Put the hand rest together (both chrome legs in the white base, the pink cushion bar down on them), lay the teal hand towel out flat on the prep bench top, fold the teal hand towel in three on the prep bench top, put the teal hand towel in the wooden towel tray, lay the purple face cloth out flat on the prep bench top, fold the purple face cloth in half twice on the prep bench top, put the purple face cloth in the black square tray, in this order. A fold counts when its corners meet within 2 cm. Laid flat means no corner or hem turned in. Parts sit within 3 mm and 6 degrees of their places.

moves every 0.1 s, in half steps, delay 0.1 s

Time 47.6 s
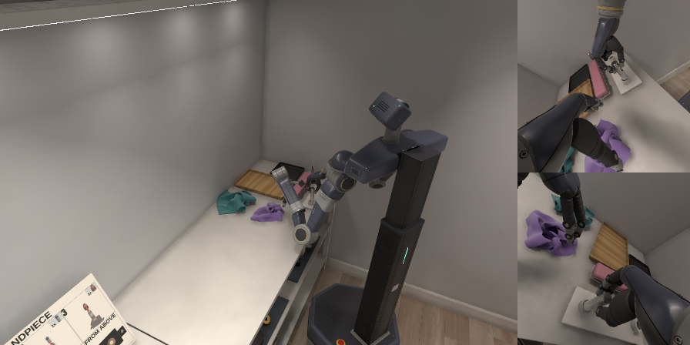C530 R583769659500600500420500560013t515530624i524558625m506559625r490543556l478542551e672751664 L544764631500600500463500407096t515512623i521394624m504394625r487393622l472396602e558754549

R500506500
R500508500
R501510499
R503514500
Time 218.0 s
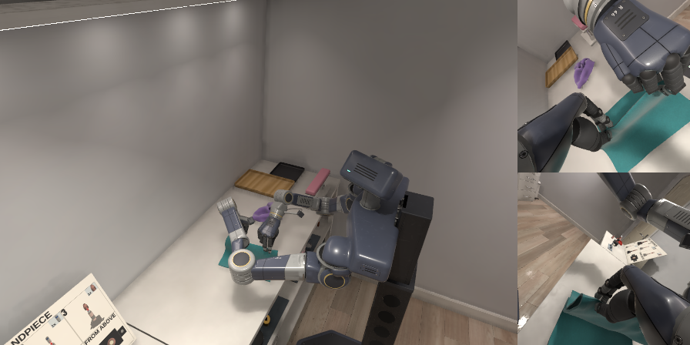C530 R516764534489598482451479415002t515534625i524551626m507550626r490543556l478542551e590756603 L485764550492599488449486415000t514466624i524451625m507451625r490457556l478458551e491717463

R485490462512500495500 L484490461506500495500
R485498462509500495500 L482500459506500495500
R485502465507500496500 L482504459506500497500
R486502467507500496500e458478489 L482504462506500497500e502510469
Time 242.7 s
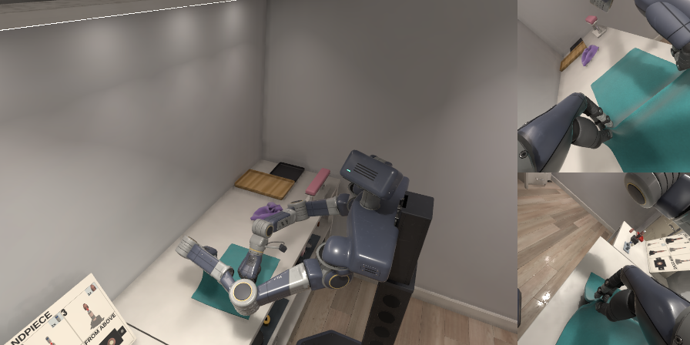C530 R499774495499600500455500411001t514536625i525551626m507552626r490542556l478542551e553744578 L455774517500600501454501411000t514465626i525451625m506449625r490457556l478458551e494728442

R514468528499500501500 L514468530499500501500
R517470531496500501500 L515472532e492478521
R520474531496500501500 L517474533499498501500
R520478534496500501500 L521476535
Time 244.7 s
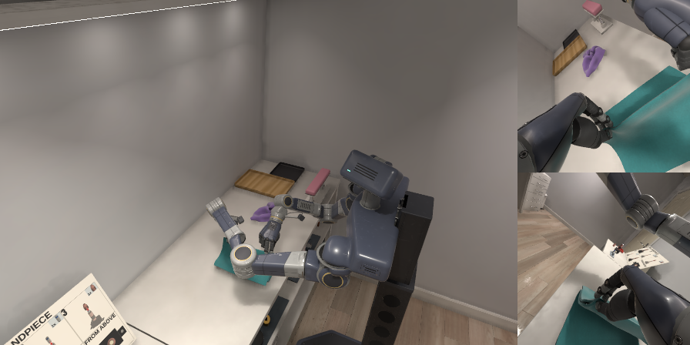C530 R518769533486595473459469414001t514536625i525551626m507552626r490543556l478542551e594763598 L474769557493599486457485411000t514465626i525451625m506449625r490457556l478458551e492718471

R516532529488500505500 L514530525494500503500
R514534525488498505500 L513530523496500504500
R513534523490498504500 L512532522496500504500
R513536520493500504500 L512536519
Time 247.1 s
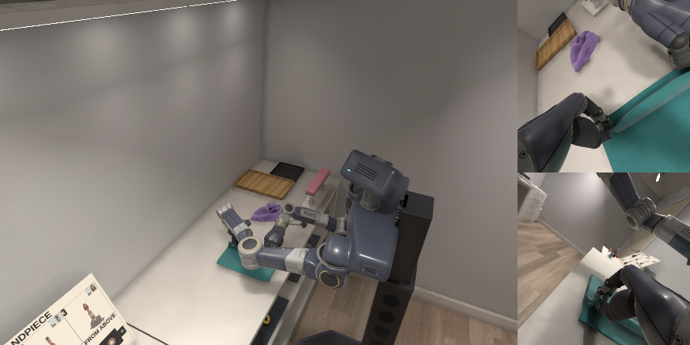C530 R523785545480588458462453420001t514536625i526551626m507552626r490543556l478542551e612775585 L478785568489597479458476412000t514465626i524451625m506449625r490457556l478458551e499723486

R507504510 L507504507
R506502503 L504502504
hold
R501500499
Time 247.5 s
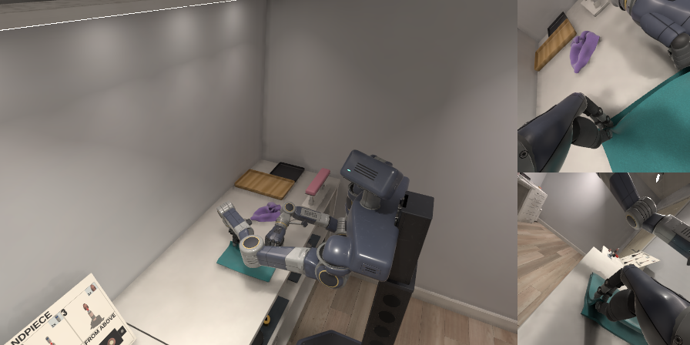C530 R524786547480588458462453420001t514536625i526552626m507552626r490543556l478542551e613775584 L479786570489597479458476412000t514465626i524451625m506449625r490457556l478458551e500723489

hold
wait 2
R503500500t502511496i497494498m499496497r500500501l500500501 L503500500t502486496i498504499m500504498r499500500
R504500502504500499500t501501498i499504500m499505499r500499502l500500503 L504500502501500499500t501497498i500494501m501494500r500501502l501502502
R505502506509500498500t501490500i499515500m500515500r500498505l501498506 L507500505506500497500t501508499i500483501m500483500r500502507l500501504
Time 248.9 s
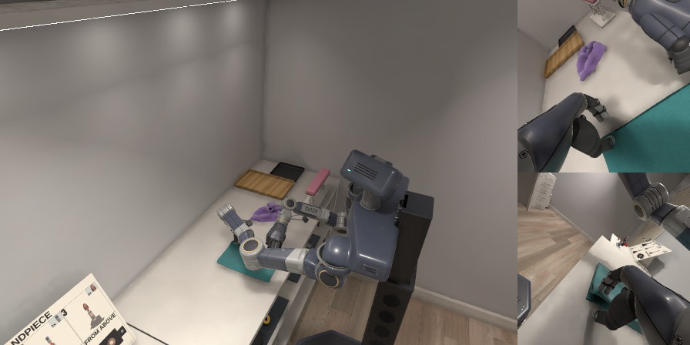C530 R527787553488596474459472413035t515522624i524572625m506572625r490540566l479539559e612771591 L482786576495599489457488410034t515478625i524428625m506429625r490460566l478461558e500726488

R504480502509500498500 L503480500
R503478500506500497500 L501480499503500500500
R503478500506502497500 L504480499
R503480500506502497500 L504480499501500499500
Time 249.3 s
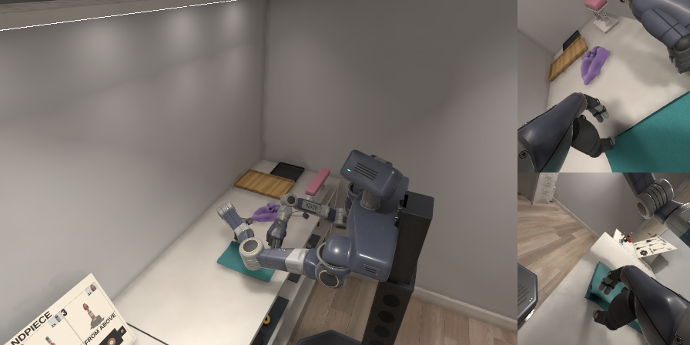C530 R528783555490598481458478412034t515522624i524572625m506572625r490540566l479539559e611768595 L483783577496600492457492410034t515478625i524428625m506429625r490460566l479460559e500726487

R503482497504500499500 L504482499501500499500
R502486496501500499500 L503486500
R503492497501500499500 L501492499
hold
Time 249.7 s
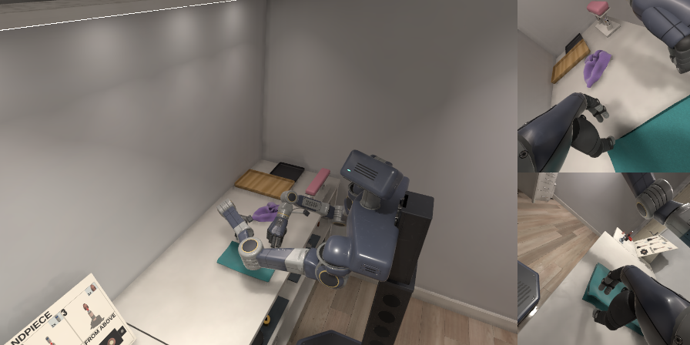C530 R528779555492598484457482412034t515522624i524572625m506572625r490540566l479539559e609766598 L484779577497600493457493410034t515478625i524428625m506429625r490460566l479460559e499724487

hold
hold
R500500497504500499500 L499500496503500500500
R500502494506500497500 L496502496504500499500
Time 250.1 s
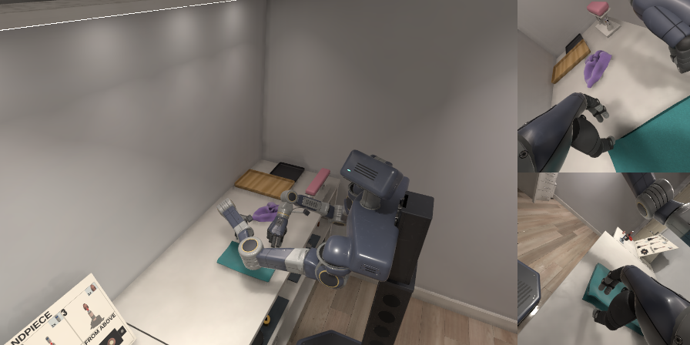C530 R528779555492598485457483411034t515522624i524572625m506572625r490540566l479539559e609766598 L484779577497600494457493410034t515478625i524428625m506429625r490460566l479460559e499724487

R503504492509500495500 L492506494506500497500
R503508492515500492500 L486510494506500497500
R502514490517500492500 L483512493506500497500
R502516490517500492500 L485516492507500496500
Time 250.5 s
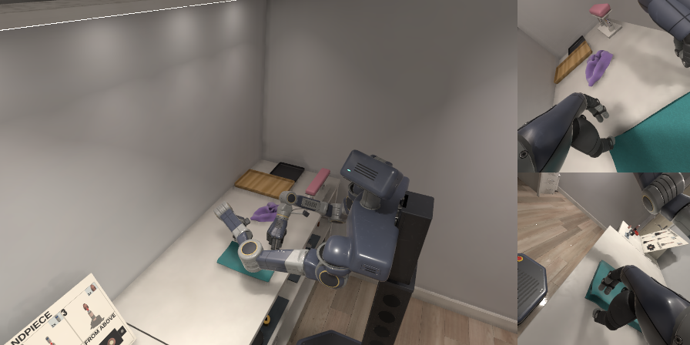C530 R529781554497600493456493410034t515522624i524572625m506572625r490540566l479539559e606764600 L481781577499600498457497410034t515478625i524428625m506429625r490460566l479460559e499726486

R505520493512500495500 L492522494e503508500
R503522497 L497526497
R503522500 L500522500
R503522500e509504498 L500518500
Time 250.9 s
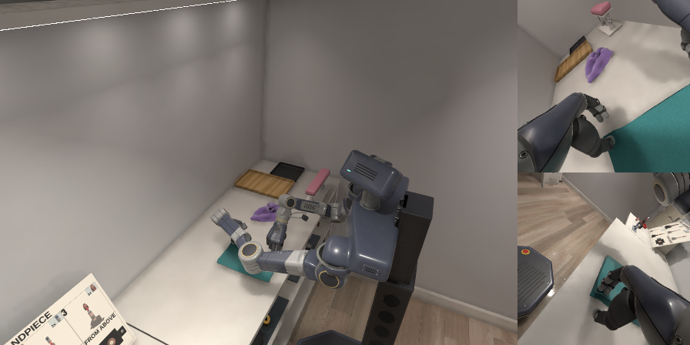C530 R529785554500600500456500410034t515522624i524572625m506572625r490540566l479539559e604763600 L479786576500600500457500410034t515478625i524428625m506429625r490460566l479460559e500728486

R500516500 L503512500
R500508500 L504506499
L503502497
hold
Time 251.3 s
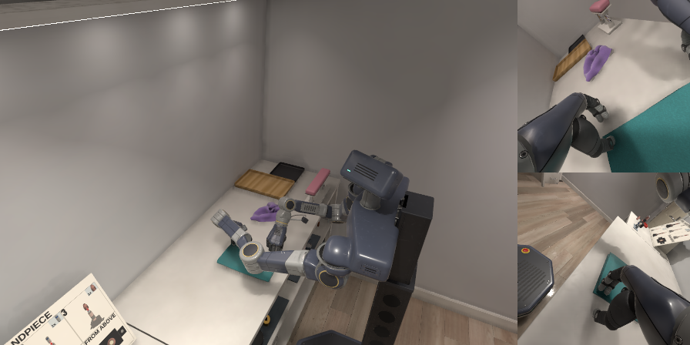C530 R529789554500600500456500410034t515522624i524572625m506572625r490540566l479539559e606764600 L479788577500600500457500410035t515478625i524428625m506429625r490460566l479460559e501730487

Ri500499500
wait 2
R500494497t500497500i500503500m500503500 L502494496t500503500i500497500m500497500
R500486497i500504500m500504500 L500486494
R500474494m500503500 L500474494
R498464489i500501500 L500464492t500502500
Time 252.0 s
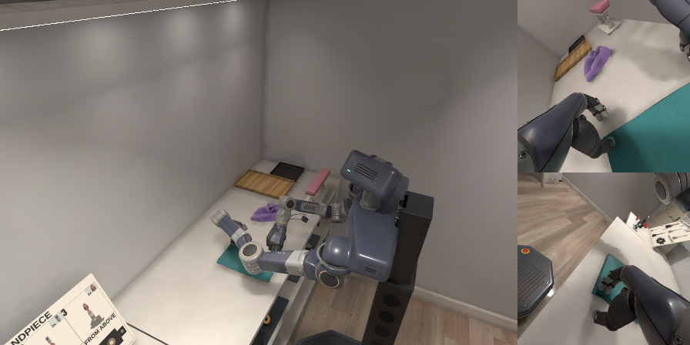C530 R529787554500600500456500410039t515520624i524574625m506575625r490540566l479539559e605764600 L479787576500600500457500410039t515480625i524426625m506426625r490460566l479460559e500729486

R493462480504500502500m500499500 L497462479504500502500
R485466468507500502500 L492466464508500503500t501500500
R475478460510500502500 L491476457511500503500t500499500
R471488456511500503500 L491484454511500503500e485508436
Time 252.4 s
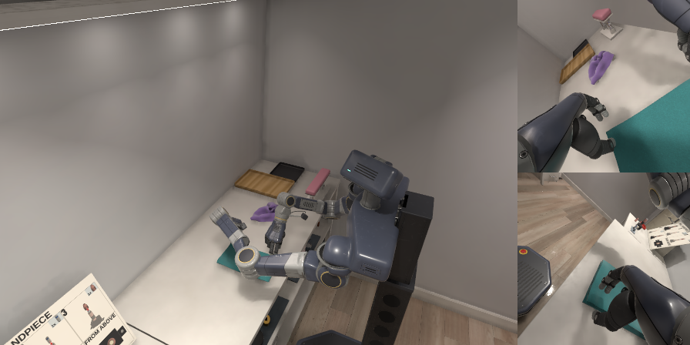C530 R526779549499600503456503410040t515519624i524574625m506574625r490540566l479539559e599760602 L478779571498600504457503410040t515481624i524425625m506426625r490460566l479460559e497728479

R470492457511500503500 L491488451512502505500
R471492459511500503500 L495488450512502505500
R471490459511500503500 L495490450512500505500
R471490456512500505500 L493494450512500505500
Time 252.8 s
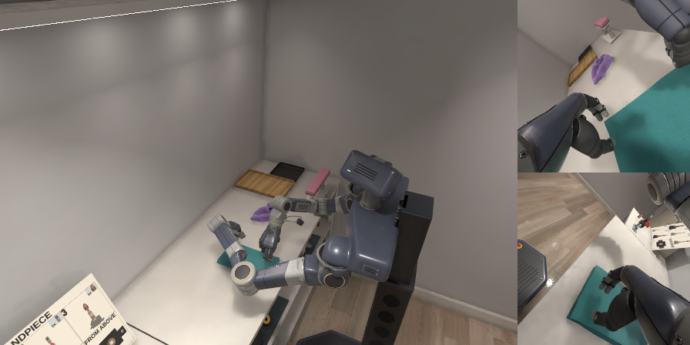C530 R519777540497599512456510411040t515519624i524574625m506574625r490540566l479539559e586755602 L476777561494599514456510411040t515480624i524425625m506426625r490460566l479460559e494731463

R474494456512500505500e444474486 L491498451512502505500
R475500458512500505500 L488502451512502505500e510520448
R474506459512502505500 L485504451514502504500
R475510458511502503500 L485508451514502504500
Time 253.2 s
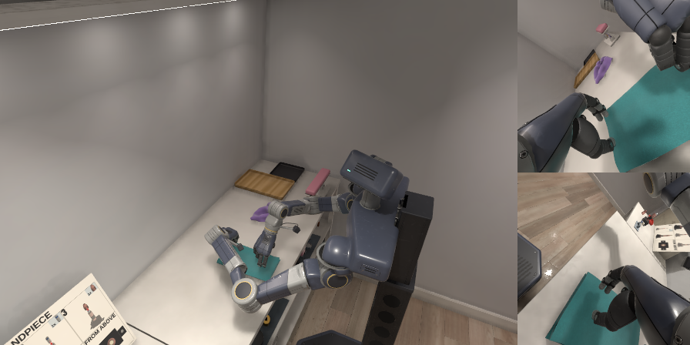C530 R512777531494597522456517412040t515519624i524574625m506574625r490540566l479539559e573750598 L473777551491597524455517413040t515480624i524425625m506426625r490460566l479460559e495736450

R479510462511502503500 L488510454511502503500
R482508468510502505500 L492508461510502505500
R488504478506500503500 L496504474506502503500
R496502487504500502500 L499502484504500502500e505504488
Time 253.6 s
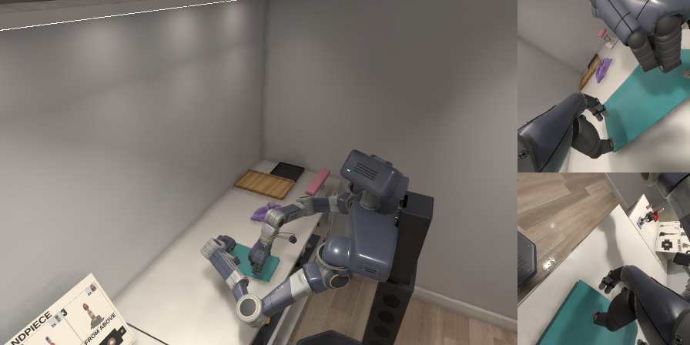C530 R507779524493595530454523414040t515519624i524574625m506574625r490540566l479539559e564747592 L470779542488594532453523415040t515480624i524425625m506426625r490460566l479460559e500743440

R499500496 L499500493
L501500499
hold
hold
hold
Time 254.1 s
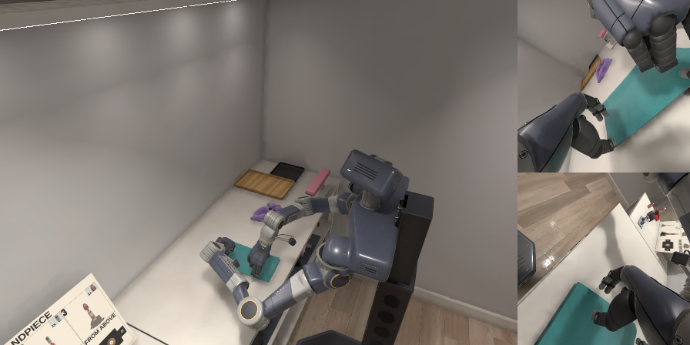C530 R507779523492595531454524415040t515519624i524574625m506574625r490540566l479539559e562746590 L469779540488593534453524415040t515480624i524425625m506426625r490460566l479460559e501744438

hold
R504498502
L504498502
R504500502
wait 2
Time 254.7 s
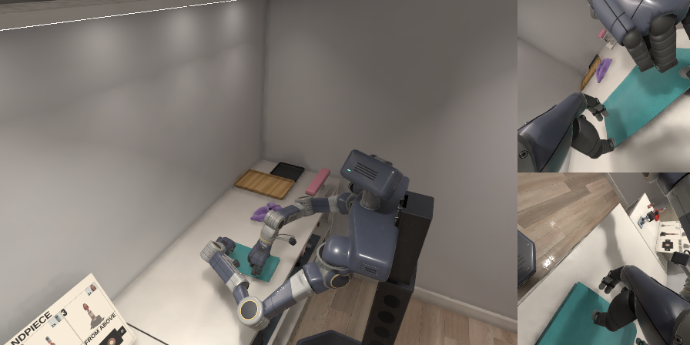C530 R507779523492595531454524415040t515519624i524574625m506574625r490540566l479539559e562746590 L469779541488593534453524415040t515480624i524425625m506426625r490460566l479460559e501743438

hold
R503502500 L501502501
R503504500 L501506501
R501510501499500501500 L501510501
R503518503 L501514501
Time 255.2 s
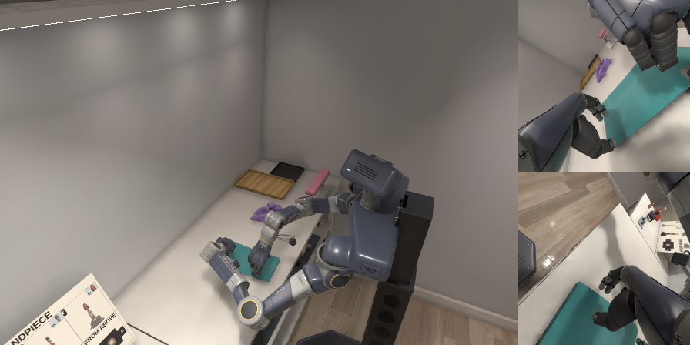C530 R507780523492595531454524415040t515519624i524574625m506574625r490540566l479539559e563746590 L469780541488593534453524415040t515480624i524425625m506426625r490460566l479460559e501744438

R504524502497498503500 L503520500
R503524503496498501500 L504524502
R504524502496500501500 L504524502
R503524500497500503500 L503524500
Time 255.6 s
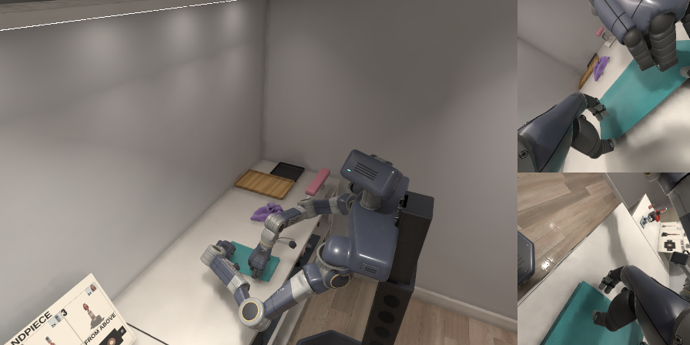C530 R507785523491595529454522414040t515519624i524574625m506574625r490540566l479539559e566750591 L469785541488593534453524415040t515480624i524425625m506426625r490460566l479460559e502746439

R503524500e510510505 L501524499
R503520503499500501500 L500520500
R503514503 L501512501
R503510503 Lt500501500
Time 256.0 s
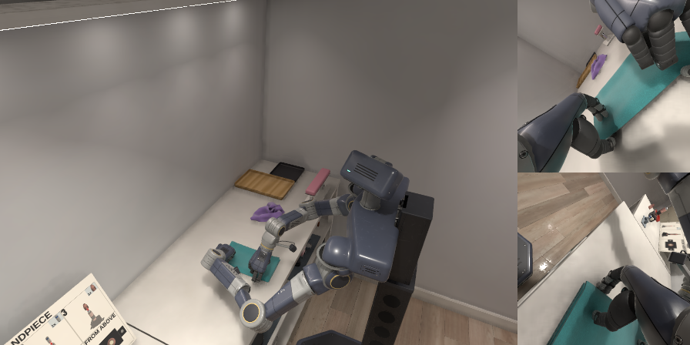C530 R507789523489596527454519413040t515519624i523574625m506574625r490540566l479539559e568752592 L469789541488593534453525415039t515480624i524425625m506426625r490460566l479460559e503749440

Lt501501500
Ri501502501
L501506501t501502500
R501510504501500499500 Li500501500
Ri501503501
Rt501501500 Lt502502501
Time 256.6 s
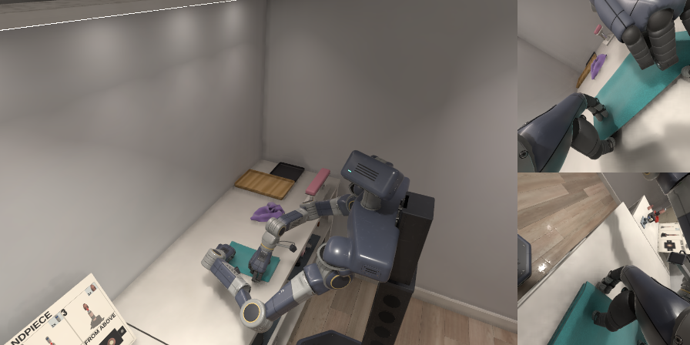C530 R507790523489596526454518413039t515519624i523572625m506574625r490540566l479539559e569753592 L469789541488593533453524415039t514480624i524426625m506426625r490460566l479460559e503749440

Rt500506500i501498501m500495500 Lt501497501i500504500m500505500
Ri500497501
R504510504m500495500 Lt501495500i500504500m500505500
R504508504t500505500i500495500m500495500 Lt501495500i500505500m500505500
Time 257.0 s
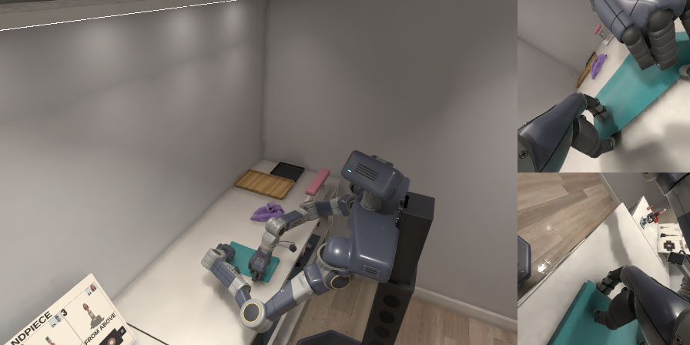C530 R507790523489596525454518413033t515523625i523571625m506570625r490540566l479539559e569753592 L469789541488593533453524415034t514479625i524429625m506430625r490460566l479460559e503749440

Rt500505500i500495500m500495500 Lt501495500m500505500
Rt501505500i501495500m500495500 Lt501495500i500505500m500505500
R504506504t501506500i501495500m500495500 L503504500t501495500i500506500m500505500
R503504503t501506500i500495500m500495500 Lt501495500i500506500m500505500
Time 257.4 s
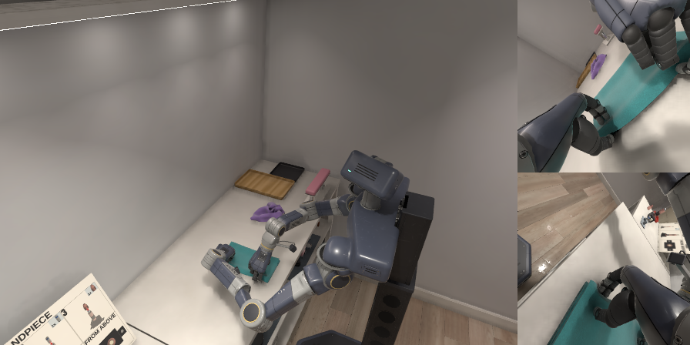C530 R507790523489596526454518413025t515526625i523567625m506565626r490540566l479539559e569753592 L469789541488593534453524415025t514474625i524432626m506436625r490460566l479460559e503749440

R503504503t500507500i500495500m500494500 L501502499t501495500i500507500m500506500
Rt500508499i500495500m500494500 Lt501495500i500508500m500506500
R503502503t500509499i500495500m500494500 L501502499t500494500i500508499m500506500
R501500501t501509499i500494500m500493499 Lt500494500i499504499m500506500e496492501
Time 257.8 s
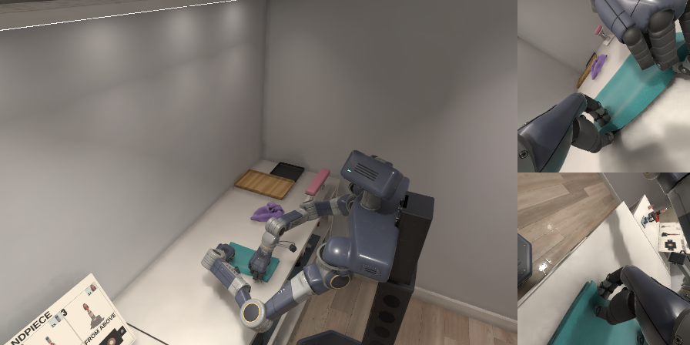C530 R507790523489596527454519413015t514530625i524562626m507559626r490540566l479539559e569753592 L469789541488593534453525415015t515469625i524436627m506441626r490460566l479460559e503749440

Rt501508499i500493499m500493499 Lt500494499m500507499
Rt501508499i500493499m500493499 L500502497t500492499m500507499
Rt501503499i500493499m500494499 Lt500492499i500502499m500508499
Ri499494500m499494500 Lm500508499
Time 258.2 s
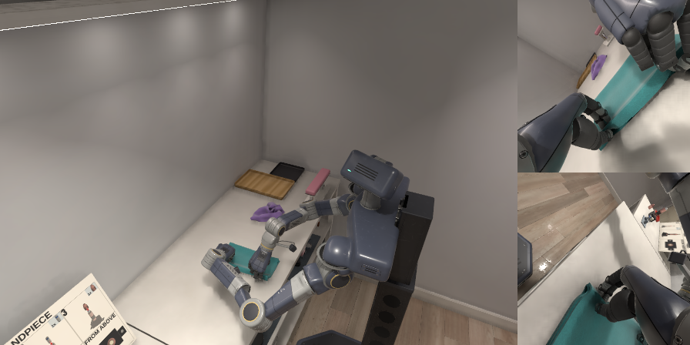C530 R507790523489596527454519413006t514533626i524556626m507553626r490540566l479539559e569752592 L470789541488593534453525415008t515465625i523438626m507446627r490460566l479460559e503748440

Ri499493499m499494499 Lt500495499i500504499m499504498
Ri499493498 Lt500490497i499507499m499507496r500500499
R503500500t502509498i499496498m500497498 L500502500t501485495i499509498m498509495r500500497l500500497
Rt502514496i498496498m500496497r500501498l500500498 Lt501485495
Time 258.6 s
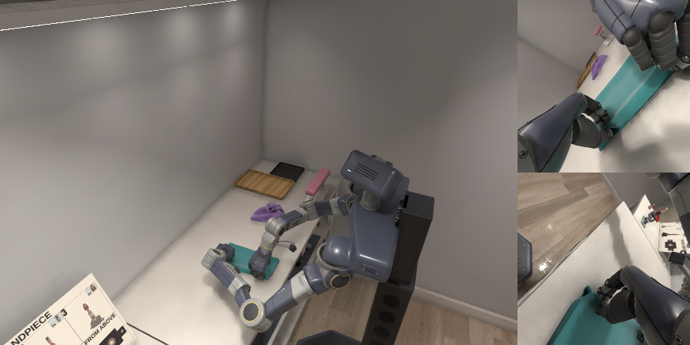C530 R507790523489596527454519413004t514531625i524551626m506549626r490540566l479539559e569752592 L470789541488593534453525415005t515464625i524440626m507447627r490460566l479461559e503748440

Rt503518495i498495498m499494496r500500497l501500497 Lr500500497
Lr500500497l501499498
Rr500500497l501501497 Lr500500497l501499498
Rr500500497 Lr500500497l500499498
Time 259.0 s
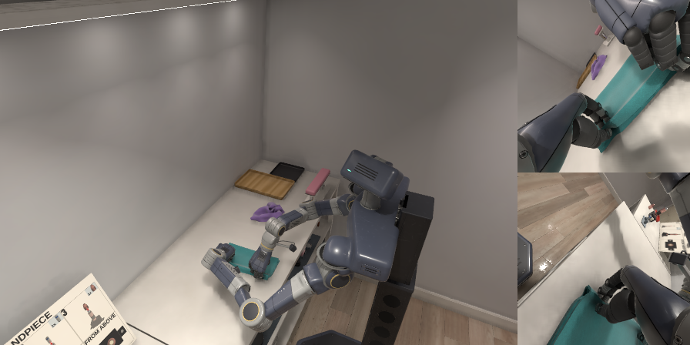C530 R507789523490596527454519413002t513533625i524551625m506550626r490540563l479539556e569752592 L470789542488593534453525415003t515463625i524442625m506448627r490460562l479460555e502748440

R503500500l500500498 Lr500500497l500500498
R503496500r500500497l500500498 L499498499l500500498
R504492499l500500498 L499492499r500499497l500500498
R503488497r500501497l500501498 L500488500l500499498
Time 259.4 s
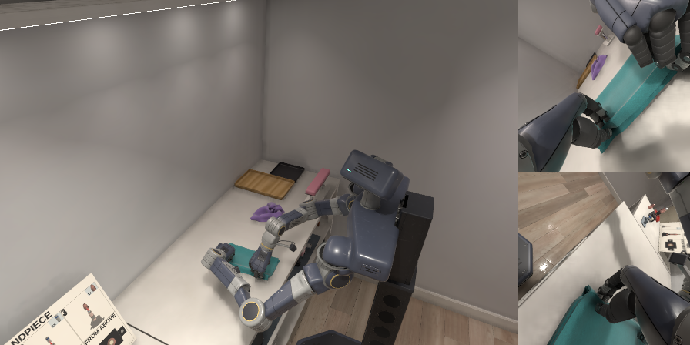C530 R507789523490596527454519413002t513533625i524551625m506550626r490540560l479540554e569752592 L469788542488593534453525415002t515463625i524443625m506448627r490460559l479459553e502748440

R503484500l500501498 L501484501
R503482503r500501498 L503480503r499499499l500499499
R503482506l500501499 L504480504
R503484503r499501499 L504482502r499499499
